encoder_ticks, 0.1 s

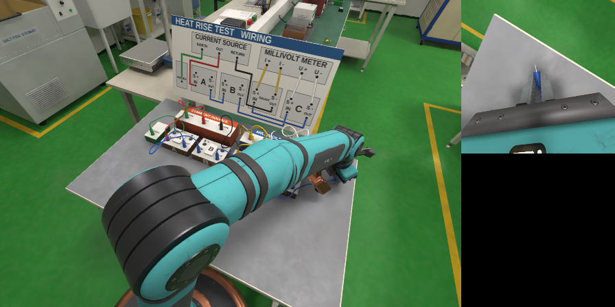R joints 39 7 108 -10 46 -154, 597 -465 823, 18 -30 -94, -86 -51 0, 12. Camera 67 -167 1484, 64 13 -76, 21 -98 2
2488,2126,3278,1933,2571,301,12

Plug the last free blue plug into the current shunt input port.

2494,2100,3256,1955,2662,313,0
